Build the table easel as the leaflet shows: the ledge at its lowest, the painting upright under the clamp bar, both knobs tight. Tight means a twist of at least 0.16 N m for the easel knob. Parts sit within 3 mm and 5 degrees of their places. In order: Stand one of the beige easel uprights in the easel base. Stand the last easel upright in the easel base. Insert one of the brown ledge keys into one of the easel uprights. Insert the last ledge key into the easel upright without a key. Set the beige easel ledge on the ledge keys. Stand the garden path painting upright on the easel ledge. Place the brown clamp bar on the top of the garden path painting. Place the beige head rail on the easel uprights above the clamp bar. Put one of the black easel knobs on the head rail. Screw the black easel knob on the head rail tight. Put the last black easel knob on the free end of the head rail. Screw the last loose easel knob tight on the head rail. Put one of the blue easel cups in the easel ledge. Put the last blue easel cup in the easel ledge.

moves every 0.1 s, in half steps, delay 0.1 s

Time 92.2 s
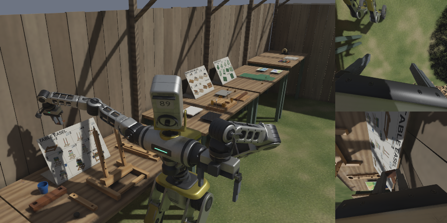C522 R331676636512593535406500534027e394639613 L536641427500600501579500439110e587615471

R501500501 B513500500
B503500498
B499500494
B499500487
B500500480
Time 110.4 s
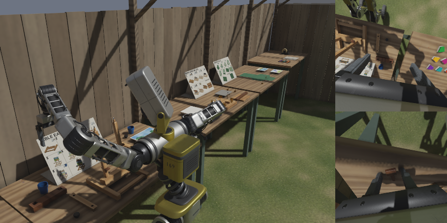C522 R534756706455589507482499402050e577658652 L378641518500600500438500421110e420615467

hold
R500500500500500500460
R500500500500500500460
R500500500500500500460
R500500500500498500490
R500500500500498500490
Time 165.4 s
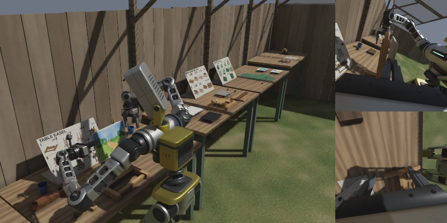C522 R440698669516598490581481444088e502628685 L400682592559500580578478442005e405697488

L500500500
L499504501
L499508501
L499508501
L499508501
L499510501
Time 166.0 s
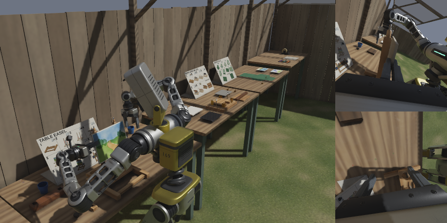C522 R440698669516598490581481444088e502628685 L400684592559500580578478442005e405698488

L499510499503498500500
L499510499
L500508500
L499510501
L499510501
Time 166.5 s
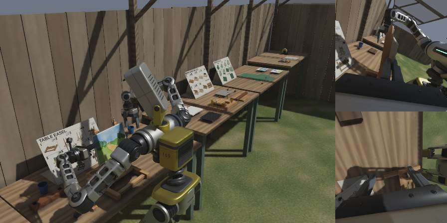C522 R440698669516598490581481444088e502628685 L399687592559499581579479443005e406699488

L500508500
L500506500
L500508500
L501508499
L501508499
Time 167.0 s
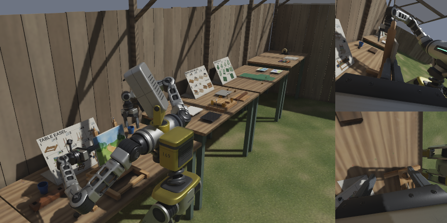C522 R440698669516598490581481444088e502628685 L399690592559499581579478443005e407700488

L500508500
L500510500
L501508499
L500504500
hold
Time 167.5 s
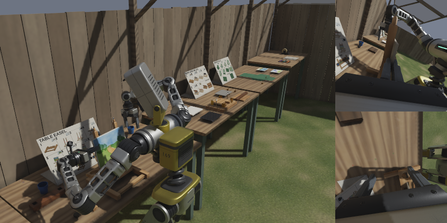C522 R440698669516598490581481444088e502628685 L399692592559499581579479443005e408701488

L500500500
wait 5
L500500500500500500514
hold
hold
hold
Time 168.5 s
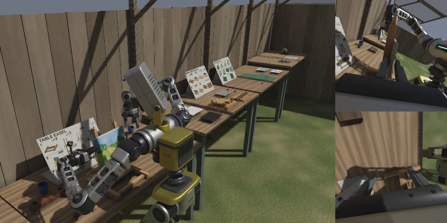C522 R440698669516598490581481444088e502628685 L399692592559500581579479443019e408701488

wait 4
L501500501
hold
L499500501
hold
L500500500
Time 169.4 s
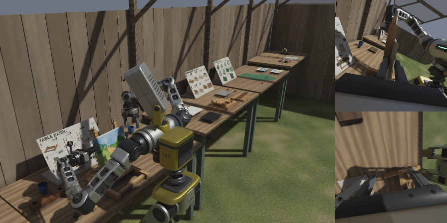C522 R440698669516598490581481444088e502628685 L399692592559499581579479443019e408701488

L500500497500500500540
L491502489500500500540
L481504476499500501540
L461518457493500507517
L444534443486502517500
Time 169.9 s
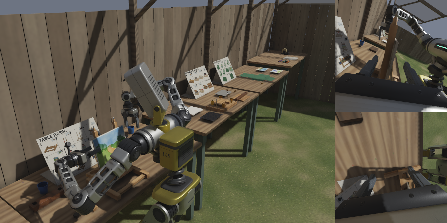C522 R440698669516598490581481444088e502628685 L396693588559501581579479443076e408700487

L432554447476502527500
L425572457468502536500
L418576456464504540500
L412574450464504540500
L403570456464506537500
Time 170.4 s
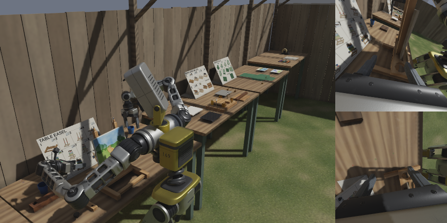C522 R440698669516598490581481444088e502628686 L375710574555539574583488445076e403693487

L396566463462510536500
L394562466459508536500
L394560463457506539500
L398552456459504539500
L406542450464504537500
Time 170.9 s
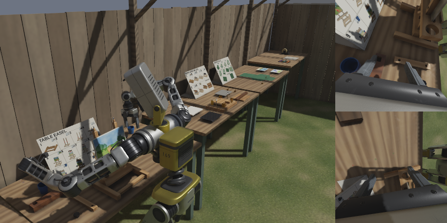C522 R440698669516598490581482444088e502628685 L347727563538579548581496442076e391690502

L422542454468504533500
L442544465475502526500
L469542486486502514500
L493534501494500506500
L501518504
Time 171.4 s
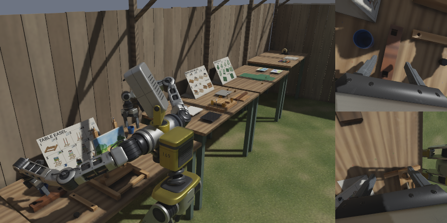C522 R440698669516598490581481444088e502628685 L331738554521594528580500440076e387686510

L501506501
hold
hold
L501508504
L504516507
L509528511
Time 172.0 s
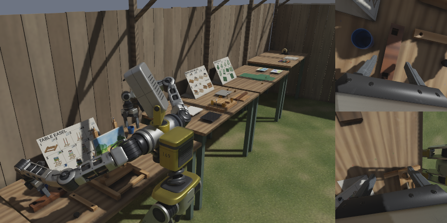C522 R440698669516598490581481444088e502628686 L332740555520594528581501441076e387688510

L510540515500502500500
L510546515
L507542513
L507532510
L506520506
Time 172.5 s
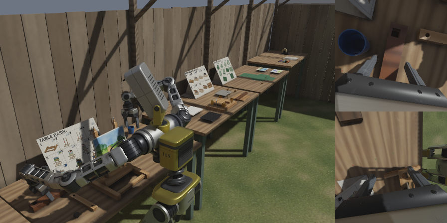C522 R440698669516598490581481444088e502628686 L334751558520594528580500440076e388692512

L503508503
hold
hold
L500500500500500500460
L500500500500500500460
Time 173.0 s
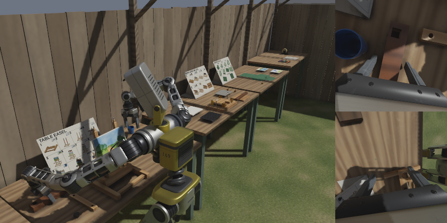C522 R440698669516598490581481444088e502628685 L335753559520594528580500440076e389693513

L500500500500500500460
L500500500500500500460
L500500500500500500490
L500500500500500500490
L500500500500500500490
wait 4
L500490500
L500478500
L500460503501500499500
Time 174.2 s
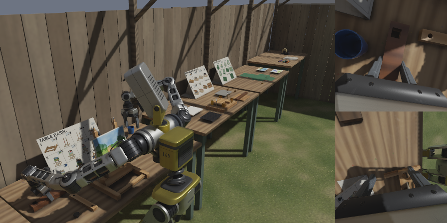C522 R440698669516598490581481444088e502628685 L335752559520594528580500440045e389693513

L503440511
L510420532506500497500
L516406552510502496500
L519398561511502497500
L522396563511502497500
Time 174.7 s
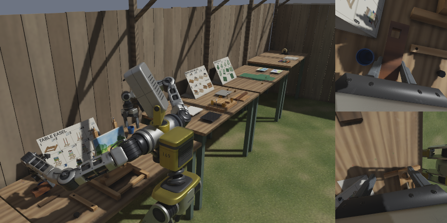C522 R440698669516598490581481444088e502628685 L337732568523592533580502440045e387688511

L525396563510502496500
L526396562508502494500
L530396561507502496500
L535396559503502497500e483454528
L542398558497502497500e483434526
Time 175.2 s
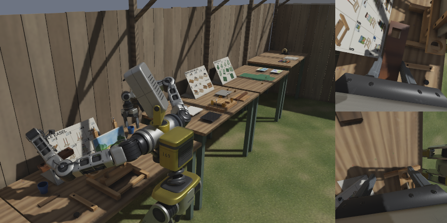C522 R440698669516598490581481444088e502628685 L345703585526588539579504439045e383681518

L547400552494500497500e485426527
L557404548489502497500e490422527
Re499502499 L563410542482502499500e495414531
L570412540480500500500e500408537
L575414540479500499500e510404541
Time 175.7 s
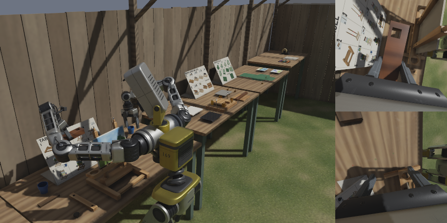C522 R440698669516598490581481444088e502628685 L360676598528592528578495438045e380660526

L581422537479502499500e517404542
L584430537482500499500e523412539
L591442539487498496500e522436538
L597456541493498493500e517462537
L601474546498498490500e510480530
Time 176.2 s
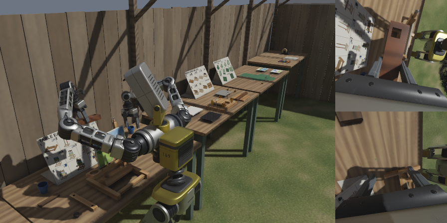C522 R440698669516598490581481444088e502628685 L385657609530595512578483440045e384636537

L599488547504496487500e506492523
L581500537507496490500
L555508524506498494500
L528512511
L509512503
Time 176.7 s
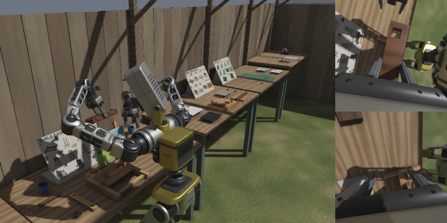C522 R440698669516598490581481444088e502628685 L406656619536592516579479442045e386633543

L500508500501500499500
L499502499
hold
hold
L500500500
L501504499
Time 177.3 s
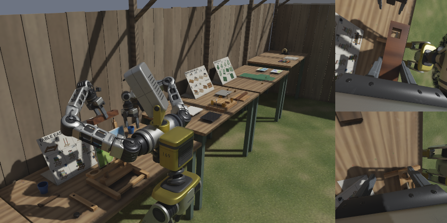C522 R440698669516598490581481444088e502628685 L406658619537592516578479442045e385635543

L500506497
L500506497499500499500
L501508496
L501508496
L499506496
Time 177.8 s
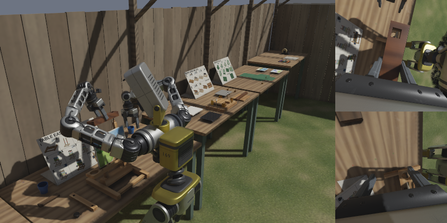C522 R440698669516598490581481444088e502628685 L407660618537591516578478442045e385635542

L499506496
L500508497
L501510499
L501510499
L503510497
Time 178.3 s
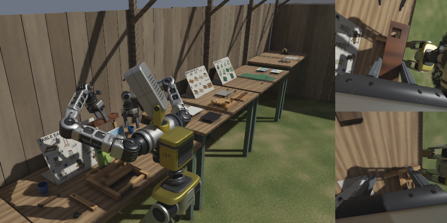C522 R440698669516598490581481444088e502628685 L407662617537591516578478442045e384637541

L503510497
L501510499
L501510499
L501508499
L501508499
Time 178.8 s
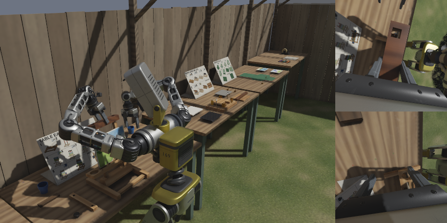C522 R440698669516598490581481444088e502628685 L407665617537591516578478442045e384638540

L501510499
L501510499
L501508499
L501510499
L501510499
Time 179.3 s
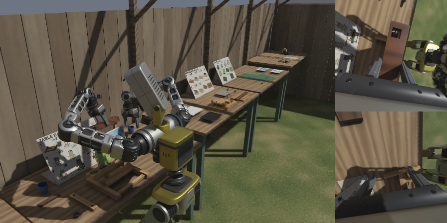C522 R440698669516598490581481444088e502628685 L408668616537591516578478442045e383640539

L501510499
L501510499
L503510500
L504508499
L503508497
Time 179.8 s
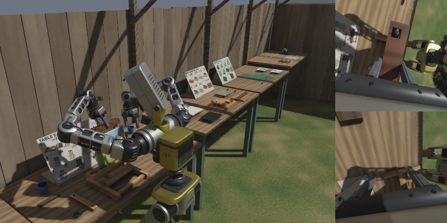C522 R440698669516598490581481444088e502628685 L408671616537591516578478442045e383641538

L501508499
L501510499
L501510499
L503508497
L503508497
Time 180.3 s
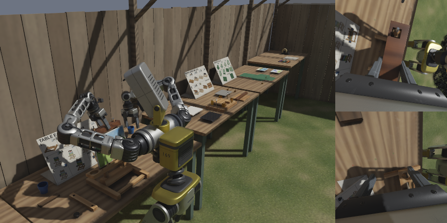C522 R440698669516598490581481444088e502628685 L409674616537591516578478442045e382642538

L501510499
L501510499
L501510499
L501508499
L501508499
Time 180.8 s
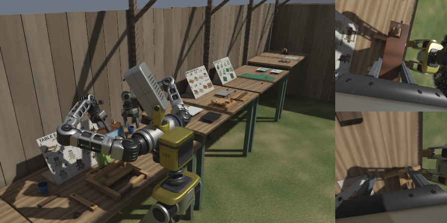C522 R440698669516598490581481444088e502628685 L409677615537591516578478442045e382644537

L501508499
L501508499
hold
hold
L501502499500500500520
hold
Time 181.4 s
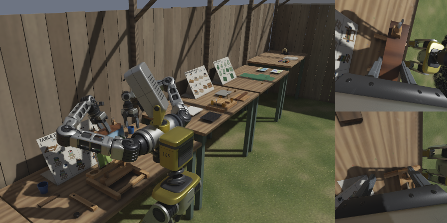C522 R440698669516598490581481444088e502628685 L410678615537591516578478442045e382644536

L500502500
hold
hold
hold
R503504511503496500467 L496486499
R509510525507490499500 L487470493501502501500e506482494
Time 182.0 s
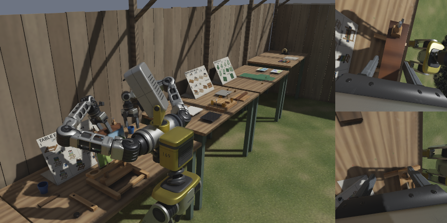C522 R440698669516598490581481444088e502628685 L410678615537591516578478442065e382645536

R513522552513480498500e511526514 L469452478501510504500
R516534578520470500500e514532520 L449444461504520507500
R511548597524466498500e510538521 L440462450509532508500
R501556605528466500500e503540517 L440490441509540511500
R485560603530466501500e493542513 L443510444509542511500
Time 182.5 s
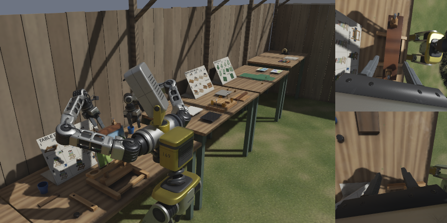C522 R444706686517598508591487460055e504635689 L400667607535593514569484430065e382641531

R471564598528466503500e483548511 L450522448507544507500
R456566591527468504500 L453540454504544504500
R441566585528468505500 L456560459503544500500
R433562586530466507500e456550496 L461578462503544497500
R430558586530468507500e456556493 L467590465500544494500
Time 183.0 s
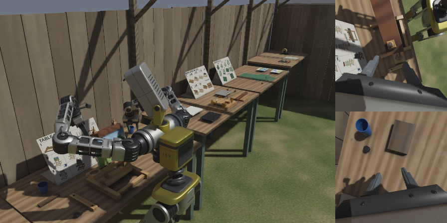C522 R435723712508592537599496488055e498647691 L386676593534594506535493407065e381648523

R432554587533472507500 L476600468500544492500
R433550583533476507500 L483606469500542489500
R447552568525482503500e457564481 L488610466500542486500e497528500
R465552553518488501500 L494610463498542484500
R482542533 L494606458500542483500e501556501
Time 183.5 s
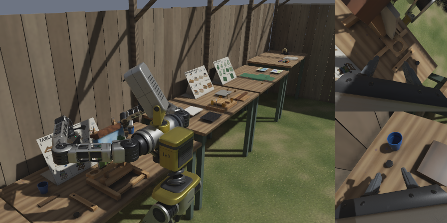C522 R418739735493579561599499512055e485663687 L380704584543590490494492401065e380660521

R490526516503496503500 L491604455501542482500
L478596448503542480500
R499504501501500501500 L466588444503542480500
L461580445501534484500
L466572449500526492500
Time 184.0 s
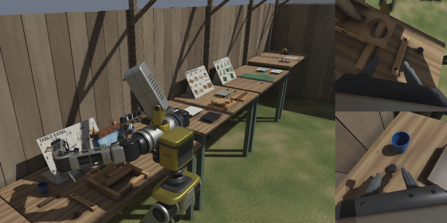C522 R415745740491576564599499515055e482670685 L375732570551581472454498411065e381673523

L483554469501514499500
L500536486
L504518496
hold
hold
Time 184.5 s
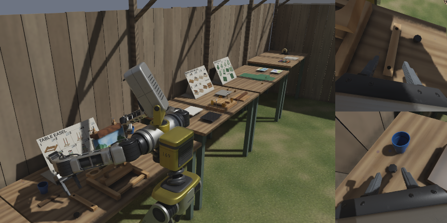C522 R415745740491576564599500515055e482670685 L371745562551579466444500417065e382679524

hold
hold
L503504497500500500494
L507510496
L515522490
L521530484
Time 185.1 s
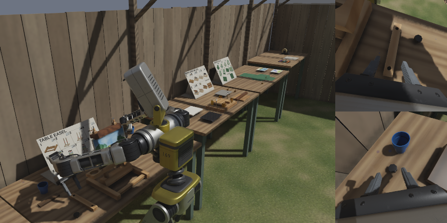C522 R415745740491576564599500515055e482670685 L372746562550579466444500417059e382679524

L522532483
L520530486
L515522490500502500500
L510514493
hold
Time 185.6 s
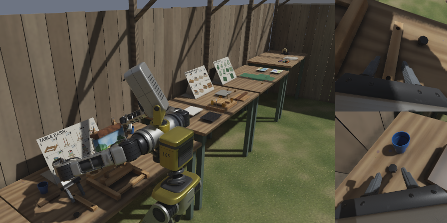C522 R415745740491576564599500515055e482670685 L377754558550579466443500418059e383682520

L501502499
hold
hold
L500500500500500500460
L500500500500500500460
L500500500500500500460
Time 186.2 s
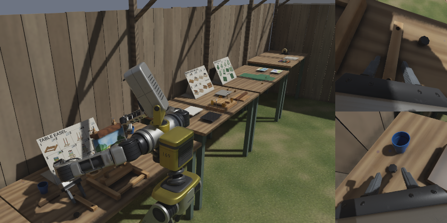C522 R415745740491576564599500515055e482670685 L378755558550579466443500418045e383682519

L500500500500500500490
L500500500500500500490
L499500501500500500490
hold
L500500500
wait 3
L499488501
L494472503501498501500
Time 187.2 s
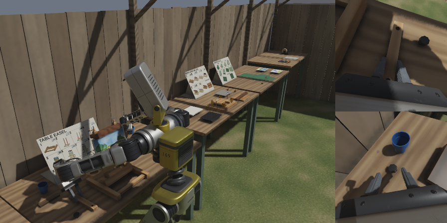C522 R415745740491576564599500515055e482670685 L378755558550579466443500418029e383682519

L479450507501490507500
L461430515500482514500
L438418523503470523500
L422414528506462528500e491452497
L417412528507458530500
